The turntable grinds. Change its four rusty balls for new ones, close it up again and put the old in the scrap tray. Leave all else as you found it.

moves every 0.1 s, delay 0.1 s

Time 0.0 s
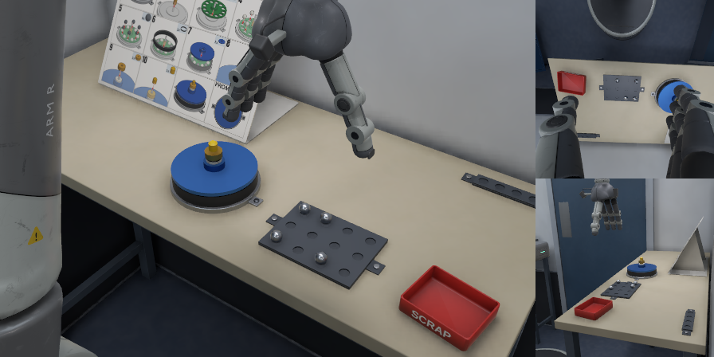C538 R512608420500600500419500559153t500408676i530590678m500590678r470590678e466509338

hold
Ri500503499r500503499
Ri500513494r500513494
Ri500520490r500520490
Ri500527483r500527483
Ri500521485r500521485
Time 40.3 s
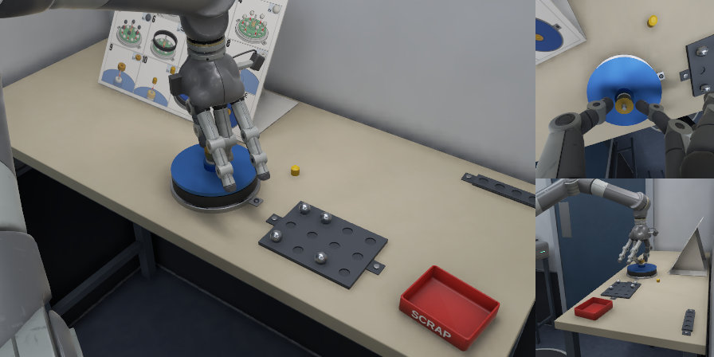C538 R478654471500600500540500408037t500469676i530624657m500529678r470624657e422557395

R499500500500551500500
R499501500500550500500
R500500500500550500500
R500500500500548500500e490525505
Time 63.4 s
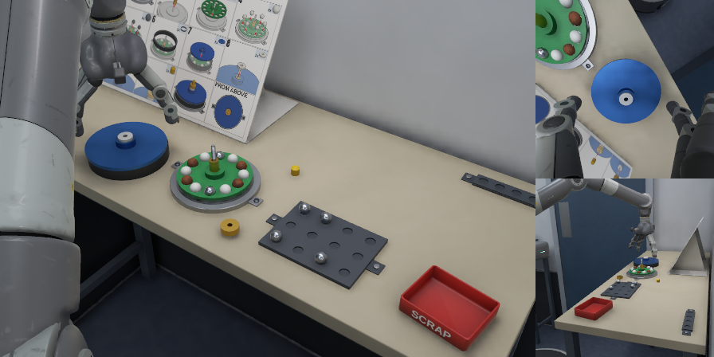C538 R437654492499600500403499475143t500415677i530625657m500581679r470624657e445554398

R528500492499503503500t500508499m500490499
R529499492499504503500t500507500m500489500
R530500492499505503500t500506500m500488500
R529499491500505504500t500507500m500488500
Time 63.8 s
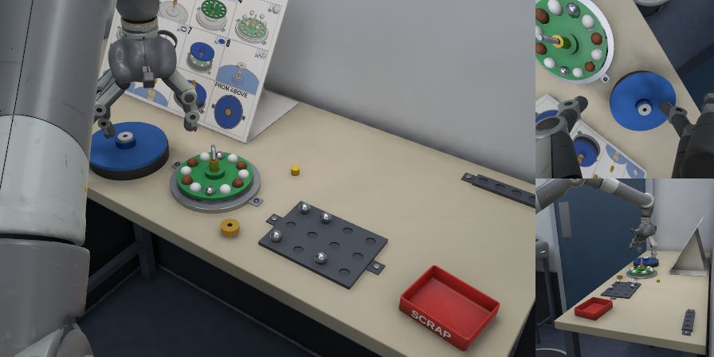C538 R449654488495600499402495480121t500425676i530625657m500568678r470624657e452551397

R530499491500505504500t500507500m500488500
R530500491499505504500t500508499m500488500
R529500492499505504500t500508499m500488500
R529500492499505504500t500509499m500488495
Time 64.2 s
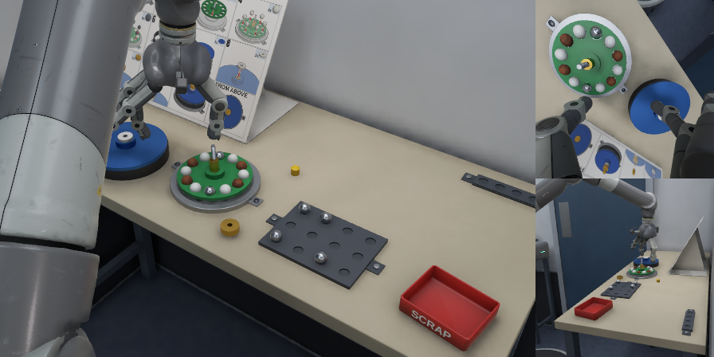C538 R462654484489599499401489488097t500433676i530624657m500554678r470624657e461548394

R529500491499505504500t500509500m500488490
R530500492500505504500t500510500m500487483
R530500492500505504500t500510500m500488487e515499496
R529501491500504503500t500510500m500489493
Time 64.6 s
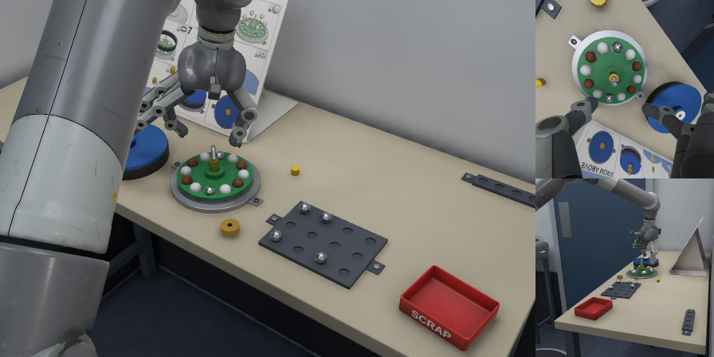C538 R475654481483599499402483495070t500443676i530624657m500536664r470624657e470547392

R528504492500504503500t500512492m500490498
R526508492500503503500t500512488m500494499
R523513493499502502500t500512484m500494499
R514514496499502501500t500512488m500497500
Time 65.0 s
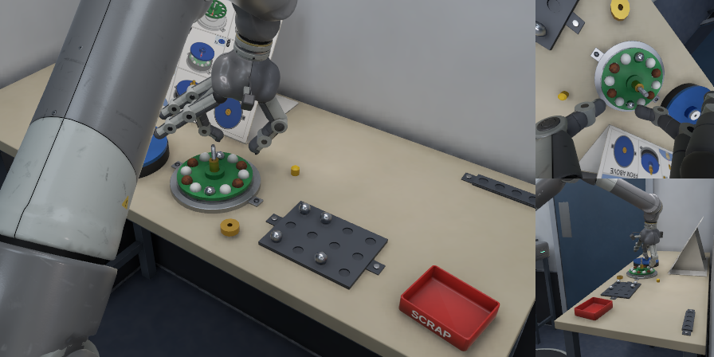C538 R487657477478598500402478501044t500459667i530624657m500526660r470624657e477547391

R505512499t500509493
R501507499t500507498
Rt500505500
R500500500t500505501
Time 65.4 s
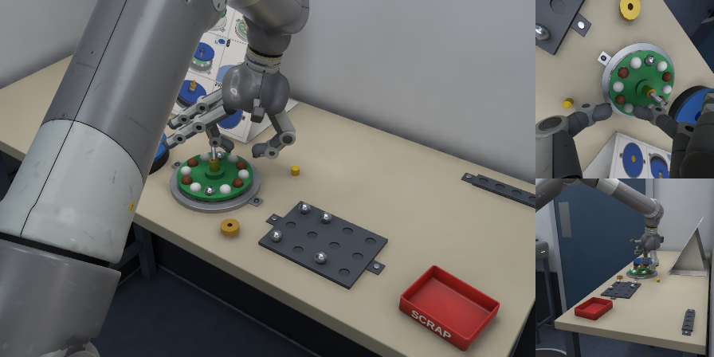C538 R490661476478597500403478502031t500470657i530624657m500523660r470624657e480550391

Rt500504500m500498499
R500501500t500503500m500499500
R500506500t500503499i500498501m500494498r500498502
R500512500t500507497i500494505m500488495r500493506
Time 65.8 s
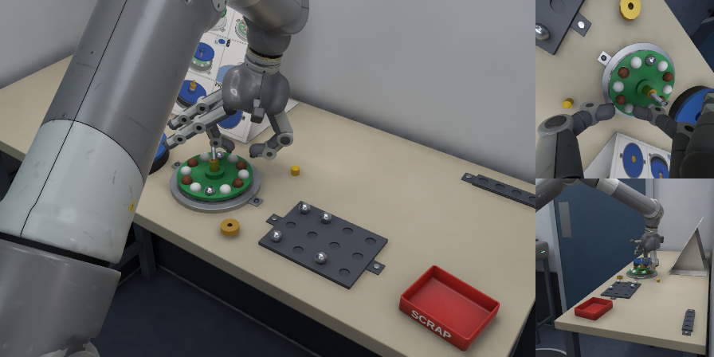C538 R490661476478598500402478502025t500474658i530624657m500522660r470624657e480550392

R500514500t500501500i500501499m500501500r500501500
R500512500
R500509500
R500507500
